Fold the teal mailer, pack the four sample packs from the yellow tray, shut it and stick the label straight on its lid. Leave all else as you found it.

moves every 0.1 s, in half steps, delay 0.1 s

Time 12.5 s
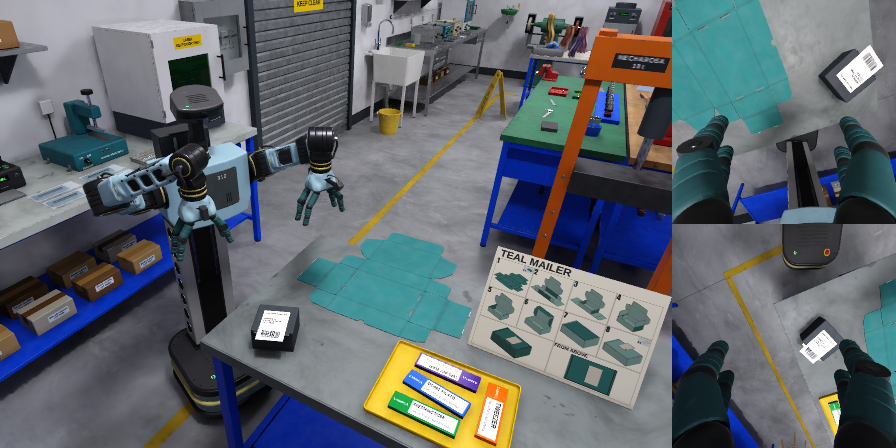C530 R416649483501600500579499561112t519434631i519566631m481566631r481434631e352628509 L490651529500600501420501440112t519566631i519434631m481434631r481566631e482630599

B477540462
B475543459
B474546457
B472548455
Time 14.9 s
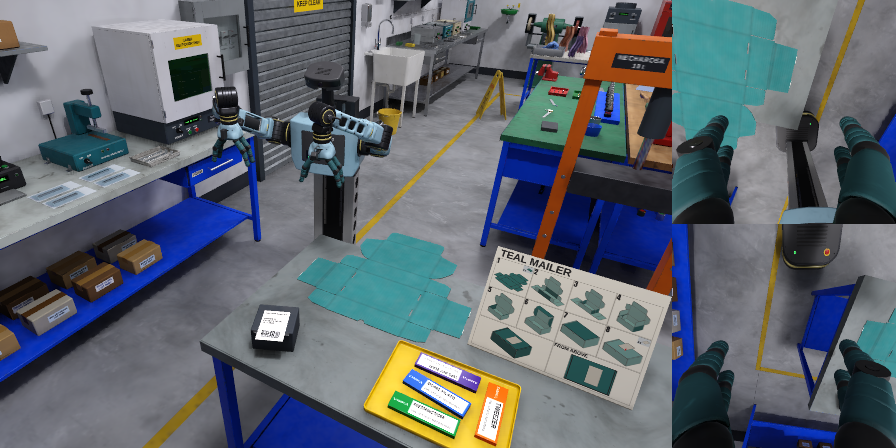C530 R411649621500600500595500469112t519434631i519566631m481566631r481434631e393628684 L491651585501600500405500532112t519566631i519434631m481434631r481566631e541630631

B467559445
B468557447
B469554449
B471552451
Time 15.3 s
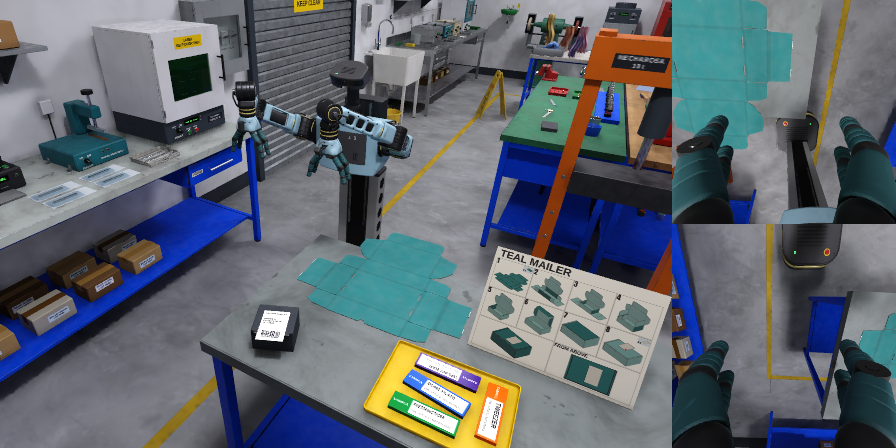C530 R425649644500600500588500452112t519434631i519566631m481566631r481434631e422628713 L497651594501600500413500549112t519566631i519434631m481434631r481566631e556630631

B472550454
B473547456
B475544459
B477541461
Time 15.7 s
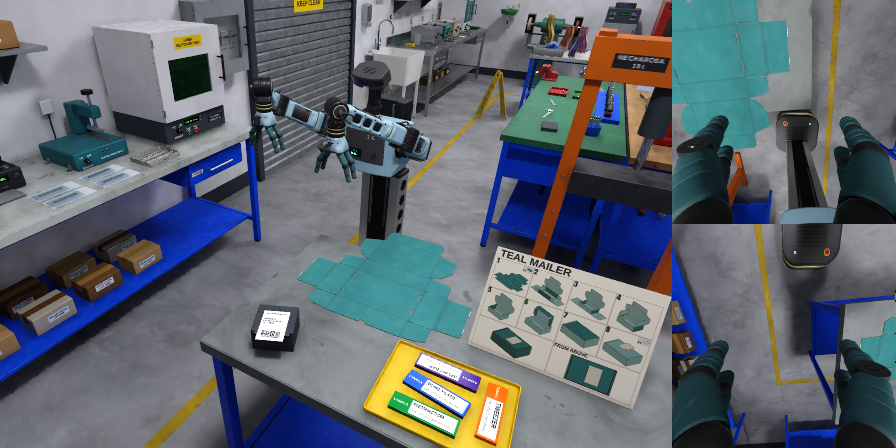C530 R438649659500600500580500441112t519434631i519566631m481566631r481434631e444628727 L503651600501600500420500560112t519566631i519434631m481434631r481566631e566630628

B478538464
B480534467
B482531471
B484527474
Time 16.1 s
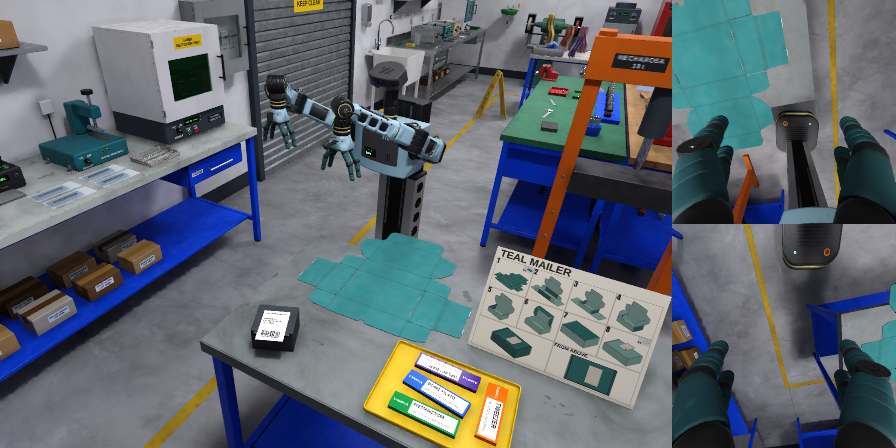C530 R448649669500600500574500433112t519434631i519566631m481566631r481434631e462628736 L507651604501600500426500568112t519566631i519434631m481434631r481566631e573630625

B485524478
B487520481
B490516484
B493513488
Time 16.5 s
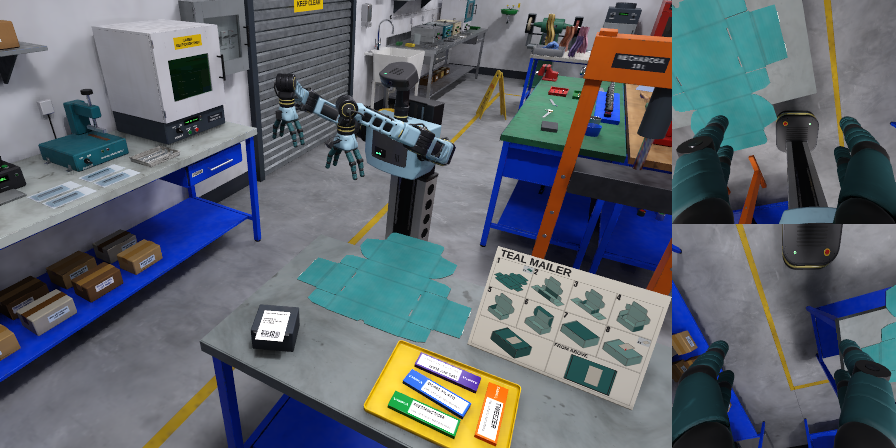C530 R456649674500600500570500428112t519434631i519566631m481566631r481434631e473628741 L510651606501600500431500572112t519566631i519434631m481434631r481566631e577630624

B495509492
B497505495
hold
hold
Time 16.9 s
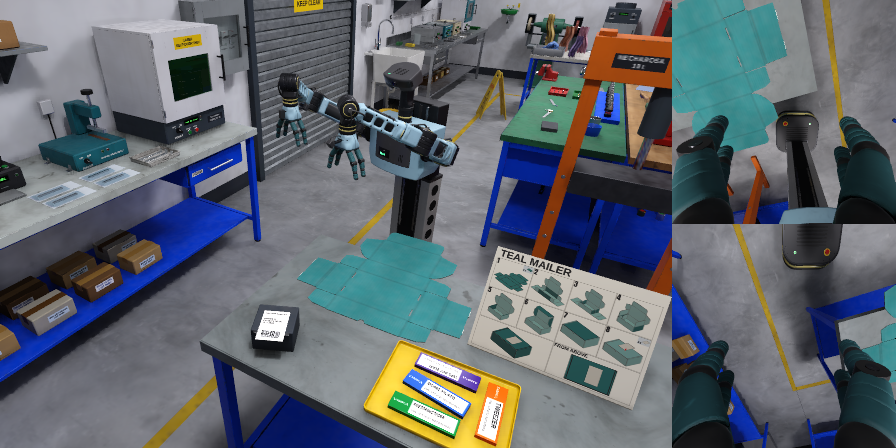C530 R457649675500600500569500427112t519434631i519566631m481566631r481434631e476628742 L511651606501600500432500573112t519566631i519434631m481434631r481566631e578630623

hold
hold
hold
hold
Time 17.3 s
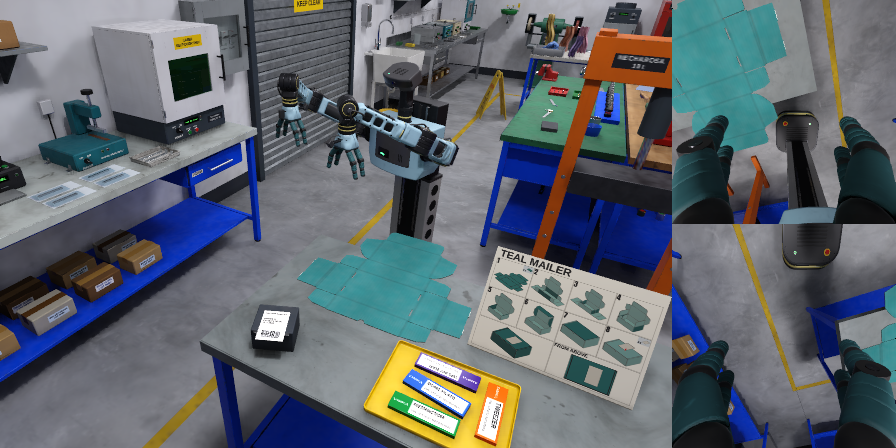C530 R457649676500600500569500427112t519434631i519566631m481566631r481434631e476628742 L510651607501600500432500573112t519566631i519434631m481434631r481566631e578630623

L502500500498502500500
L501506494496506501500
L496514485490512500500
L494522475482522501500
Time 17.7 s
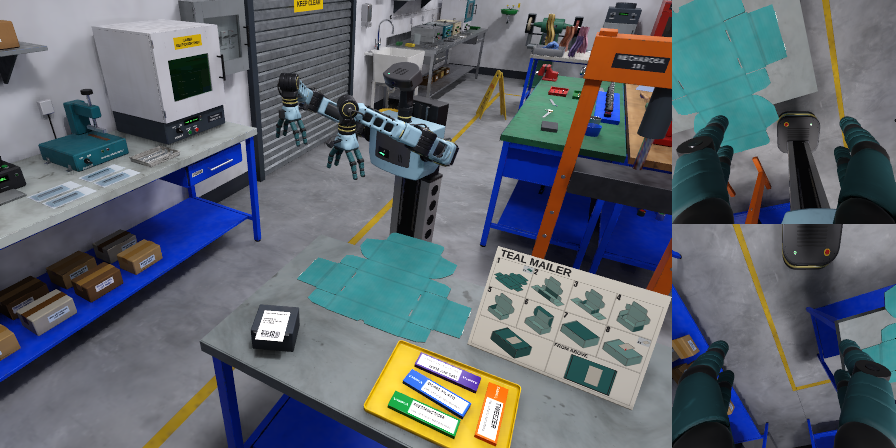C530 R457649676500600500569500427112t519434631i519566631m481566631r481434631e476628742 L510651606501600499433501574112t519566631i519434631m481434631r481566631e578630623

L490530462472532500500e500518490
L485536451462544498500e502524486
L479538440454556497500e503530482
L474538433444568494500e505534479
